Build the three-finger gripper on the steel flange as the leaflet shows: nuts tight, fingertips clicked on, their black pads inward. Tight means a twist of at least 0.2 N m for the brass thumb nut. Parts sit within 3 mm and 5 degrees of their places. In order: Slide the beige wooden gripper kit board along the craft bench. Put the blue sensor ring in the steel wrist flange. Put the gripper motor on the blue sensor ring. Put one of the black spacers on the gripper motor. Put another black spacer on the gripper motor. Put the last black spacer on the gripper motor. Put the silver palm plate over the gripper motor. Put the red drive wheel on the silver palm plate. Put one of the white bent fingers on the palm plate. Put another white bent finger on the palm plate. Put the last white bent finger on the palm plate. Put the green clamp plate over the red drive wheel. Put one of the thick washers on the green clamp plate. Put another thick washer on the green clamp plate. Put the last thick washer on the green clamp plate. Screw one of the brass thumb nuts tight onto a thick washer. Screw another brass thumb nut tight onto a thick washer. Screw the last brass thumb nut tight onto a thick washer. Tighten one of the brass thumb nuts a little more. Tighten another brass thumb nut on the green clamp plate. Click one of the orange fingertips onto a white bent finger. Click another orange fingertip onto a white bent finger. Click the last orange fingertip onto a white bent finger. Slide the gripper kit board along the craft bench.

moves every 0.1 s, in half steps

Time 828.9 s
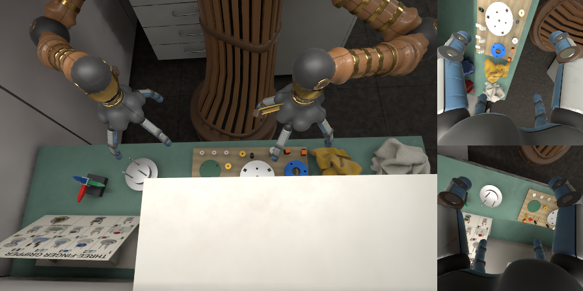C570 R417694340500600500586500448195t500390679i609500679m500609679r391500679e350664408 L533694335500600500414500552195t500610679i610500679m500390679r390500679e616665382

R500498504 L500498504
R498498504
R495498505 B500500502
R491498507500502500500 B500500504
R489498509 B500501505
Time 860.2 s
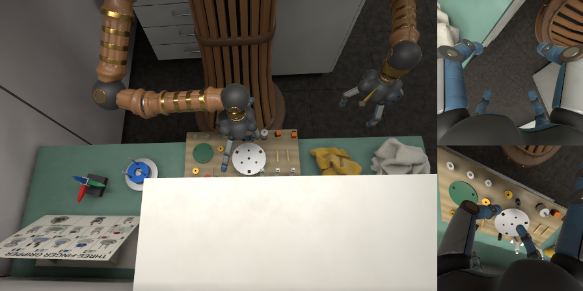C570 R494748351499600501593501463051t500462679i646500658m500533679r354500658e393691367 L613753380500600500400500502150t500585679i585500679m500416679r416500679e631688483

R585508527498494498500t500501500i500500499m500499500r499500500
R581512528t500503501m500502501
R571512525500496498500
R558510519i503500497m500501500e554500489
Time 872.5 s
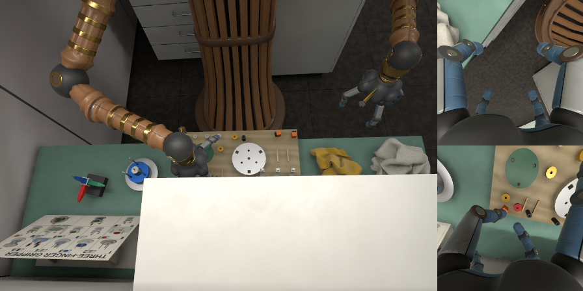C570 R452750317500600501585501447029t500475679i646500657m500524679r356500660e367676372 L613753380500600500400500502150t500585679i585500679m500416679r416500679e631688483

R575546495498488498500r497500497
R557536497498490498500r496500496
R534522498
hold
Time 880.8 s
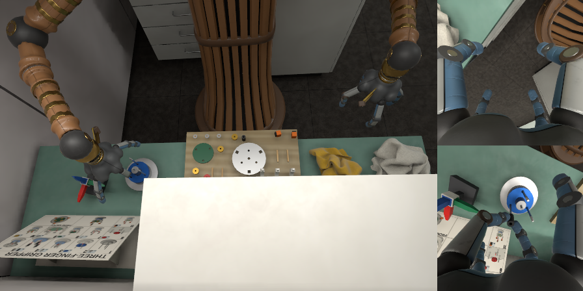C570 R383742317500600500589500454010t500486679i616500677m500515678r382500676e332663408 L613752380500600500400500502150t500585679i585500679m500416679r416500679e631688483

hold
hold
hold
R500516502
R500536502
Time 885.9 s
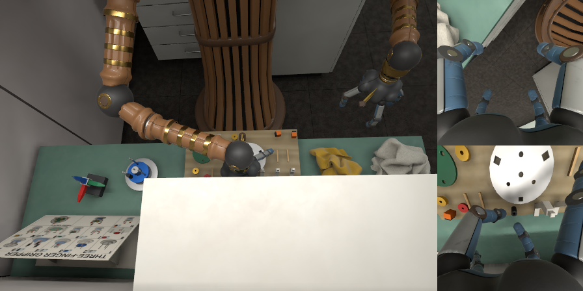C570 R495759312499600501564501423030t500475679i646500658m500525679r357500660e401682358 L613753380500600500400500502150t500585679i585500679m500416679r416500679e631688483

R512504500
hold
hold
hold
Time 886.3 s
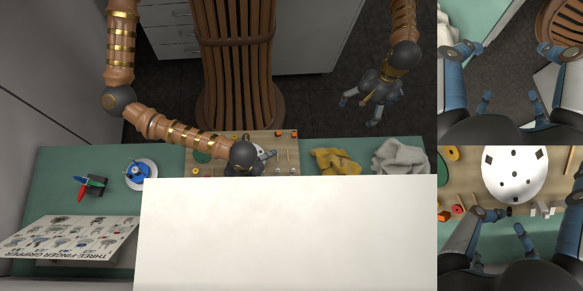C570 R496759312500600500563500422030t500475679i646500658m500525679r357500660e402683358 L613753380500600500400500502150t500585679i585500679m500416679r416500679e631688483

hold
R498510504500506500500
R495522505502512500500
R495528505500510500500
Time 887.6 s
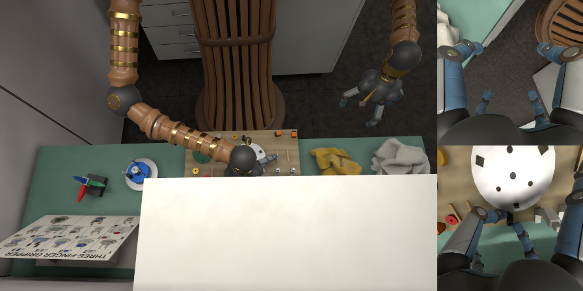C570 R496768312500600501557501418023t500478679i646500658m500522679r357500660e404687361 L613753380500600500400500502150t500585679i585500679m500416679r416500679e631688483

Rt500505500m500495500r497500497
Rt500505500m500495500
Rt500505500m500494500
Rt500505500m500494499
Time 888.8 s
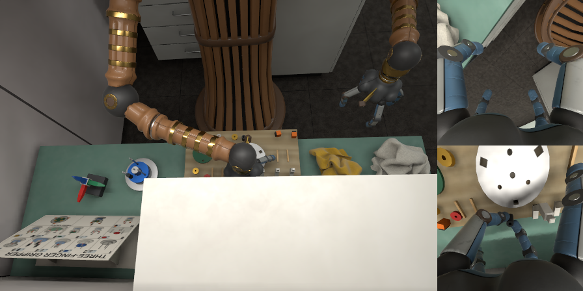C570 R496764312500600500557500418010t500485678i634500667m500514678r368500669e403686359 L613753380500600500400500502150t500585679i585500679m500416679r416500679e631688483

R498474502i492500505m499488493r503500502
R498490502i492500505
Ri492500505
hold
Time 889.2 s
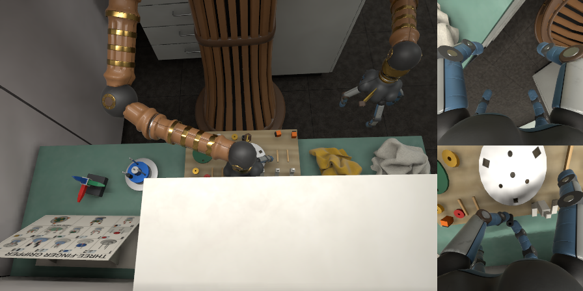C570 R496760312500600501557500418010t500485678i624500674m500514678r371500671e402684359 L613753380500600500400500502150t500585679i585500679m500416679r416500679e631688483

hold
R500498502i499500500m500488494r501500501
R486490502500502500500
R459476505500506500500i499500500
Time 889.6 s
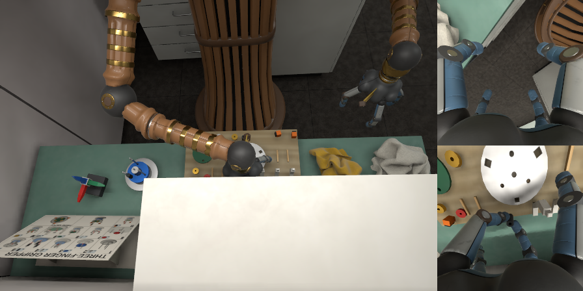C570 R494759312500600501556501417010t500485678i620500675m500515679r372500672e402684359 L613753380500600500400500502150t500585679i585500679m500416679r416500679e631688483

R433462506498512500500i497500501m500488493
R414452507500514500500e431490522
R408448509500516500500i497500501r498500499e427486523
R408446509500516500500e430486525
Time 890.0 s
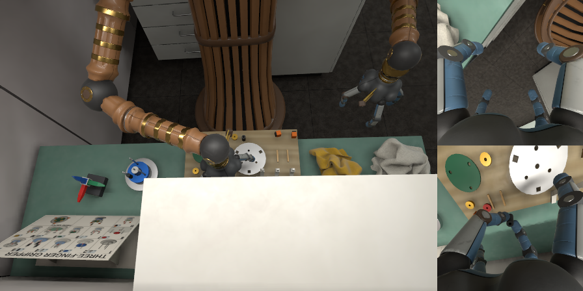C570 R476749314501600499547499412010t500485678i616500677m500514678r372500672e386683364 L613753380500600500400500502150t500585679i585500679m500416679r416500679e631688483

R408448509502516500500e434488528
R406448506502516502500e436486528
R404450508502516502500e437486532
R402456508502516500500e435480534
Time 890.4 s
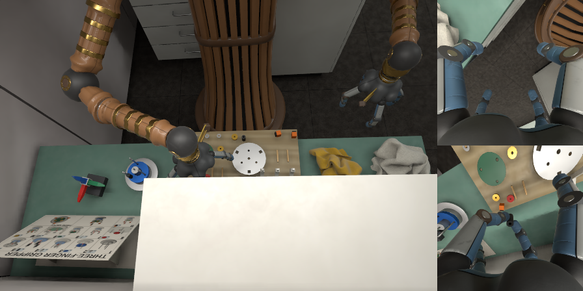C570 R455737315500600499536499407010t500485678i616500677m500514678r371500671e371681372 L613753380500600500400500502150t500585679i585500679m500416679r416500679e631688483

R398464507502516500500e426454529
R396472509502516502500e425454533
R394480509502516502500e436474546
R394488509502516500500e445490556
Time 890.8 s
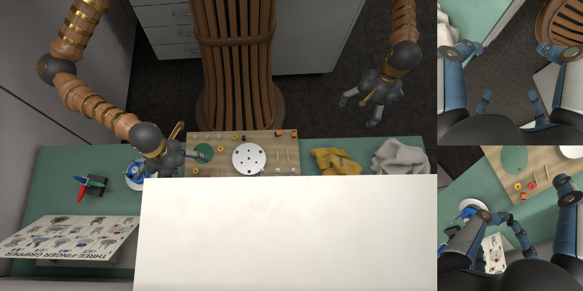C570 R432732317500600500524500403010t500485678i616500677m500514678r371500671e354674382 L613753380500600500400500502150t500585679i585500679m500416679r416500679e631688483

R394496507500514500500e448494560
R394502509500514500500e454496561
R396508509502516500500e458498559
R400516510500518502500e467500556
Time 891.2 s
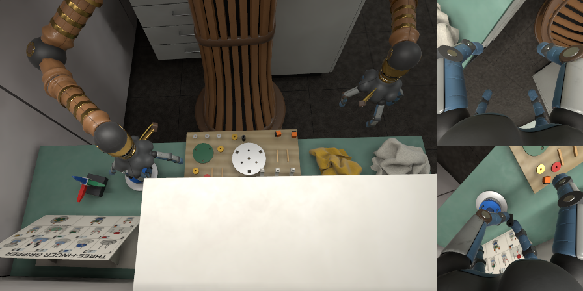C570 R409734318501600500512500401010t500485678i616500677m500514678r371500671e343673396 L613753380500600500400500502150t500585679i585500679m500416679r416500679e631688483

R414520507500516502500
R439520504500510500500
R465516504500506502500
R486508502500502502500
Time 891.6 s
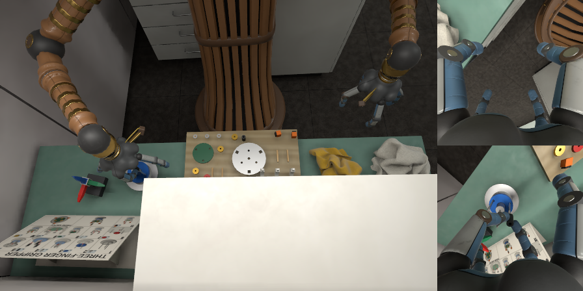C570 R398738319500600500505500400010t500485678i616500677m500514678r371500671e339674405 L613752380500600500400500502150t500585679i585500679m500416679r416500679e631688483

hold
hold
hold
R500502504
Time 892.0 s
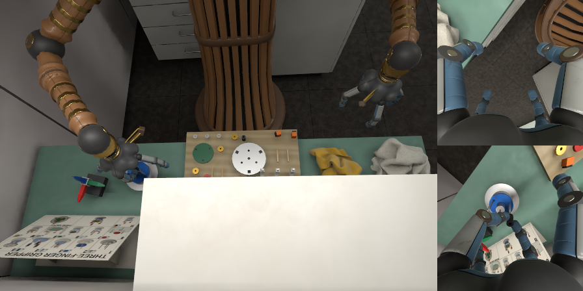C570 R398738319500600500505500400010t500485678i616500677m500514678r371500671e339674405 L613753380500600500400500502150t500585679i585500679m500416679r416500679e631688483

R500508504
R500508504t500509495m500489494
R500508502
R500506502
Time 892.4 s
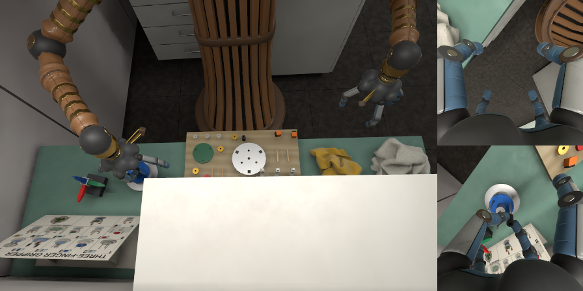C570 R397740319500600500505500400010t500485678i616500677m500514678r371500671e340675406 L613753380500600500400500502150t500585679i585500679m500416679r416500679e631688483

R500506502
R500508502
R502510502
hold
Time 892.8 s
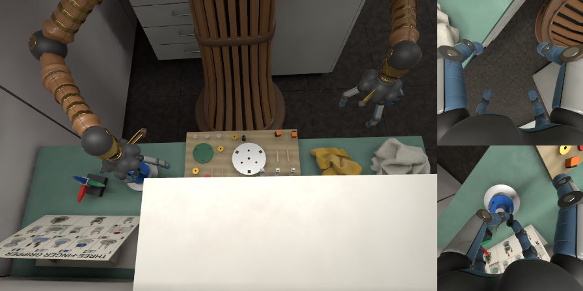C570 R398742319500600500505500400010t500485678i616500677m500514678r371500671e340676406 L613753380500600500400500502150t500585679i585500679m500416679r416500679e631688483

R500500502
hold
hold
R500518502
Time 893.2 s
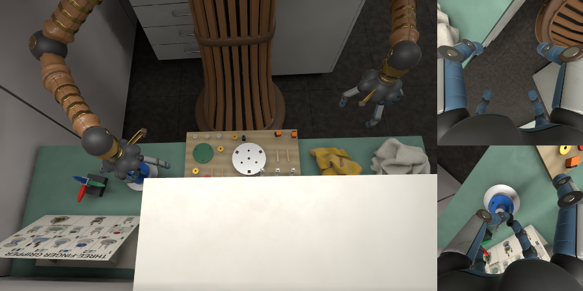C570 R398742319500600500505500400010t500485678i616500677m500514678r371500671e340676406 L613753380500600500400500502150t500585679i585500679m500416679r416500679e631688483

R500538502
R498548504e508514501
R500550504e508512501
R500548502
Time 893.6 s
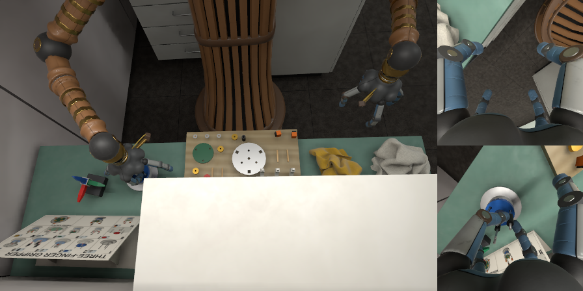C570 R398753319500600500505500400010t500485678i616500677m500515678r371500671e342679407 L613752380500600500400500502150t500585679i585500679m500416679r416500679e631688483

R500544502
R500532502
R500520502
R500508502
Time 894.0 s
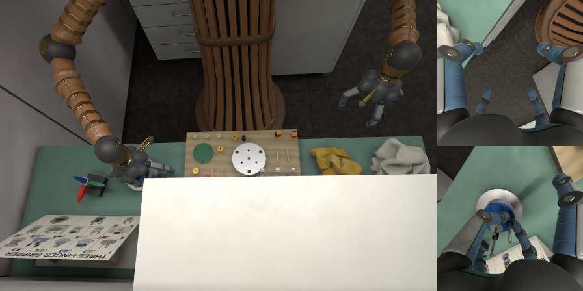C570 R398760319500600500505500400009t500486678i616500677m500515678r371500671e344683408 L613753380500600500400500502150t500585679i585500679m500416679r416500679e631688483

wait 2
Rt500507497m500492496
Rt500502499m500497499
Rt500499500m500501500
Rt500499500m500501500
Rt500498500m500502500
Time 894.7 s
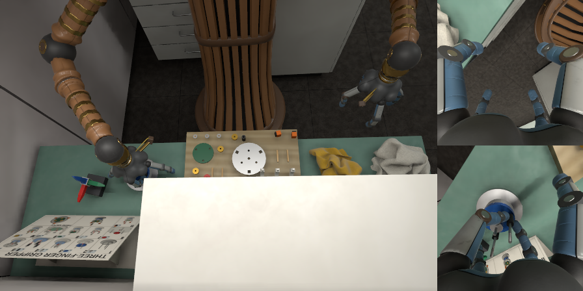C570 R398760319500600500505500400013t500484678i616500677m500516679r371500671e344683408 L613753380500600500400500502150t500585679i585500679m500416679r416500679e631688483

Rt500498500m500502500
Rt500494500i506500497m500506500r497500498
Rt500495500i516500491r491500493
Ri517500490r492500494
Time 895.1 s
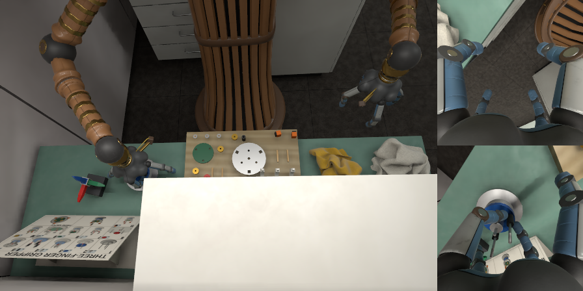C570 R398760319500600500505500400022t500479678i622500674m500521679r368500669e344683408 L613753380500600500400500502150t500585679i585500679m500416679r416500679e631688483

Ri516500490r491500493
R500494502i512500492r490500492
R500468502i510500493r492500493
R500440502i508500494
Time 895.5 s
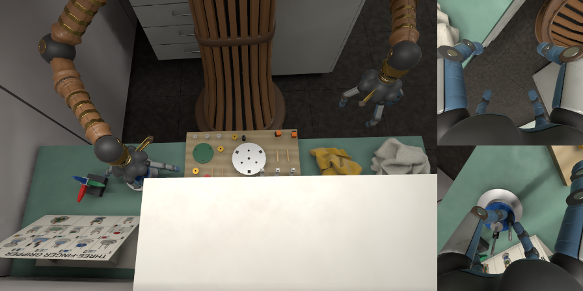C570 R398757319500600500505500400025t500478678i641500662m500523679r356500660e343682408 L613753380500600500400500502150t500585679i585500679m500416679r416500679e631688483

R502424502r498500498e486468484
R509420505502502500500t500497501i502500498m500502500r495500496e486468480
R542438517502510500500i501500499e503490478
R577462530500518500500t500498500r498500498e519512476
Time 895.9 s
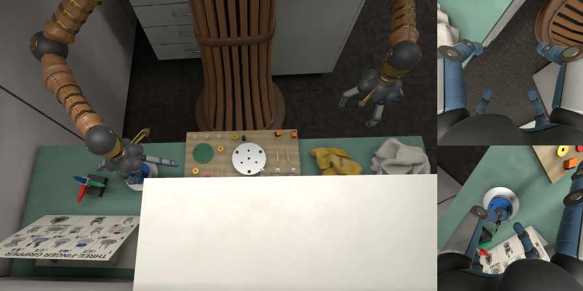C570 R402742321500600500502500400028t500476679i644500660m500524679r354500658e341677405 L613752380500600500400500502150t500585679i585500679m500416679r416500679e631688483

R594478536500520500500i503500497e532524474
R598486539500520500500e527508463
R598494539500518500500e522494454
R596498538502516498500e528500453
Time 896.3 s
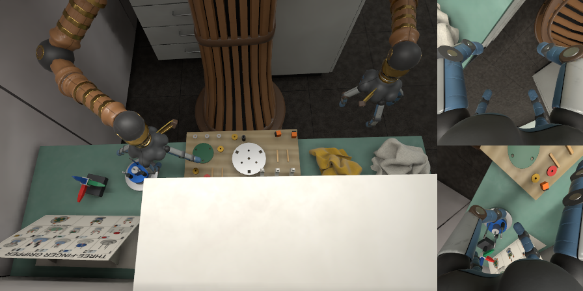C570 R423738328499600499486499401030t500475679i644500660m500524679r354500658e346679398 L613753380500600500400500502150t500585679i585500679m500416679r416500679e631688483

R598502539502516498500e531494447
R598506541500518498500e537502450
R596512538500518498500e548518456
R594518538500518498500e547508449
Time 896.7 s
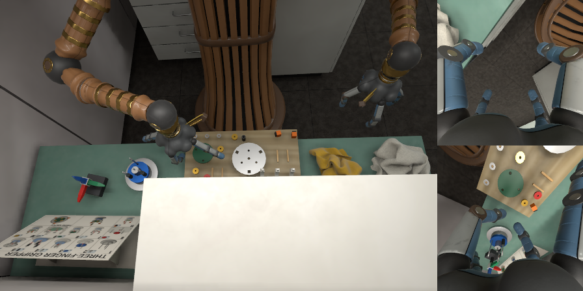C570 R445740336499600500473500404030t500475679i644500660m500524679r354500658e355681387 L613753380500600500400500502150t500585679i585500679m500416679r416500679e631688483

R594524538500518498500e550510452
R592528538500518498500e563532468
R590534538500518498500e569546478
R588536535498518498500e573546483
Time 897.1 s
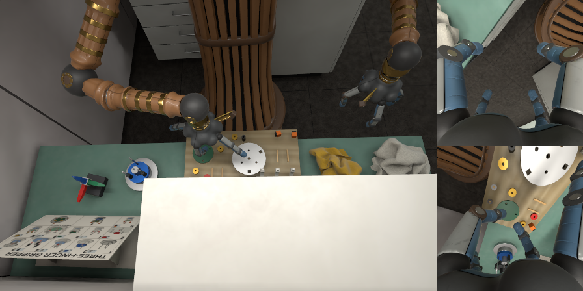C570 R466746344499600501459500409030t500475679i644500660m500524679r354500658e368686379 L613753380500600500400500502150t500585679i585500679m500416679r416500679e631688483

R588538535498518498500e574548487
R586538535498518500500e576546491
R584538535498518500500e575542495
R581536532500516498500e573538497
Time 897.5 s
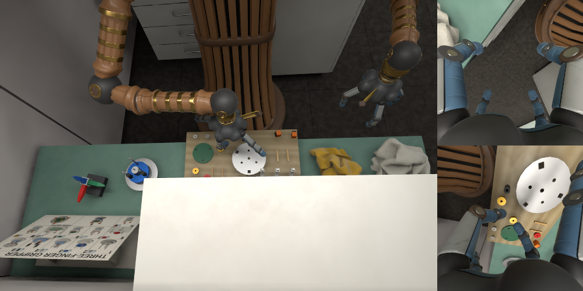C570 R485755352499600500446499416030t500475679i644500660m500524679r354500658e386696376 L613753380500600500400500502150t500585679i585500679m500416679r416500679e631688483

R565528528500512498500e559530499
R546518522498510498500e542522501
R523510511
R505502505
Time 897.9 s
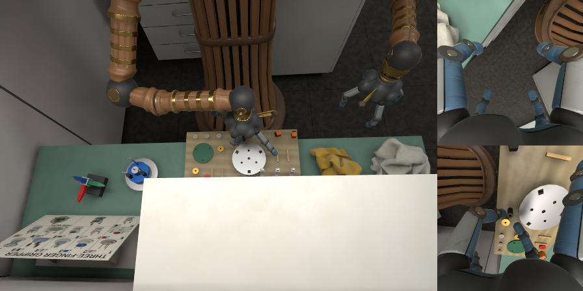C570 R496760356499600500440500420030t500475679i644500660m500524679r354500658e396701376 L613753380500600500400500502150t500585679i585500679m500416679r416500679e631688483

hold
hold
hold
hold
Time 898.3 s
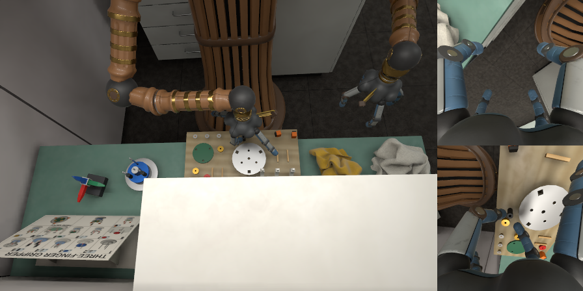C570 R497760356500600500440500420030t500475679i644500660m500524679r354500658e395701376 L613753380500600500400500502150t500585679i585500679m500416679r416500679e631688483

R498512502
R496524501
R496528501
R496524501
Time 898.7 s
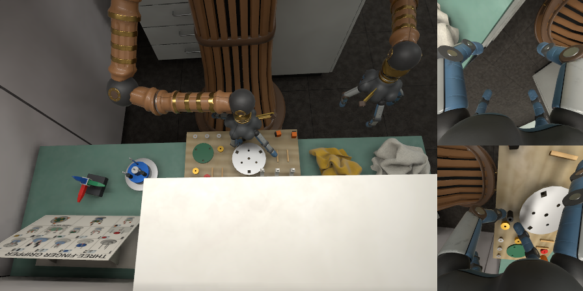C570 R496765356499600500440500420030t500475679i644500660m500524679r354500658e395703378 L613753380500600500400500502150t500585679i585500679m500416679r416500679e631688483

R498520502
R498518502
R498510502
R498502502m500501500
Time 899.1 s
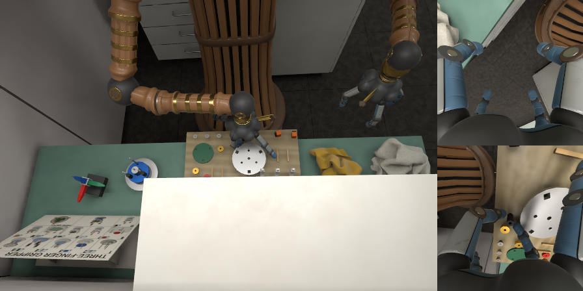C570 R496768356499600500440500420029t500475679i644500660m500524679r354500658e395704379 L613753380500600500400500502150t500585679i585500679m500416679r416500679e631688483

hold
Rt500505500i502500498m500496500
hold
Rt500505500m500496500
Rt500505500i503500497m500495500
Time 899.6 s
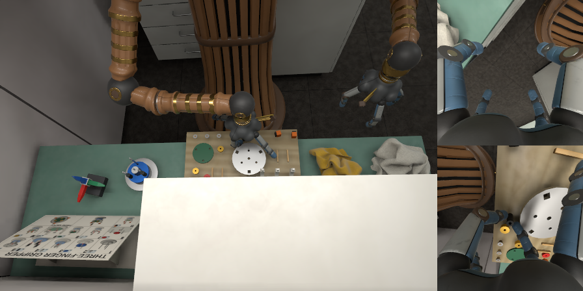C570 R496768356500600500440500420020t500480679i642500661m500520679r354500658e395704379 L613753380500600500400500502150t500585679i585500679m500416679r416500679e631688483

Rt500505500m500495500
Rt500505500m500495500
Rm500495500
Rt500503498m500495497r501500501
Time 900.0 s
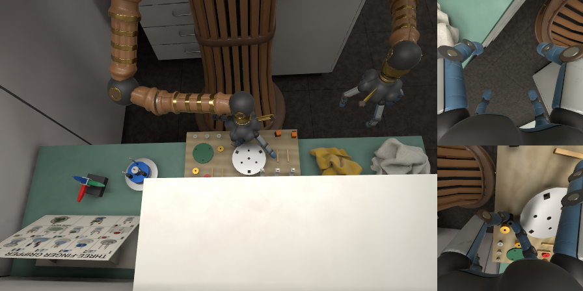C570 R496768356500600500440500420013t500484680i642500661m500517680r354500658e395704379 L613753380500600500400500502150t500585679i585500679m500416679r416500679e631688483

Rt500506496i500500499m500490494r506500505
Rt500509494i496500503m500486491r508500506
R498492502i494500505m500487493r508500506
R498480502t500509495i495500504r508500506e499492492
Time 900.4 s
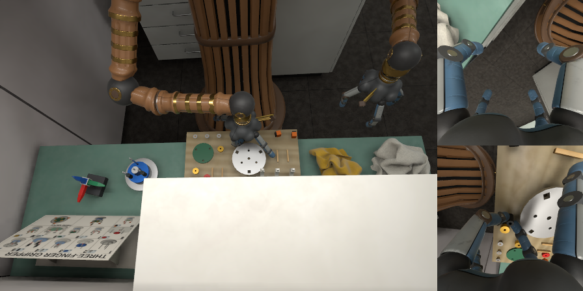C570 R496768356500600500440500420011t500485678i635500667m499515678r362500664e395704379 L613753380500600500400500502150t500585679i585500679m500416679r416500679e631688483

R498470502i496500503r508500505e500488488
R498462502r508500505e501490488
R500466504i497500502m501487493r508500505e503492490
R500482502r508500505
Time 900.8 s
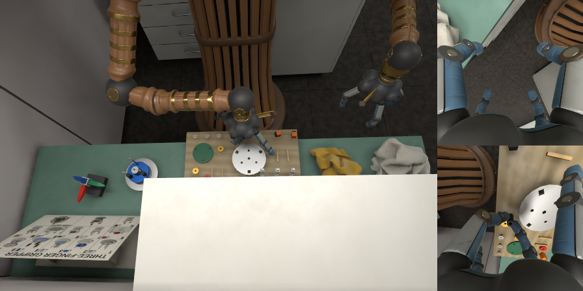C570 R496761356500600500440500420011t500485678i631500670m500515679r372500670e395701377 L613753380500600500400500502150t500585679i585500679m500416679r416500679e631688483

Rr508500505
Ri499500500m500487493r509500504
hold
Ri497500502r505500502
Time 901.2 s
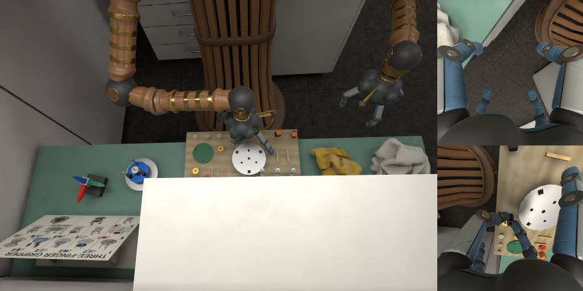C570 R496760356500600500440500420011t500485678i628500671m500515679r382500676e395701377 L613753380500600500400500502150t500585679i585500679m500416679r416500679e631688483

Ri494500503
R498500504
hold
Ri496500502
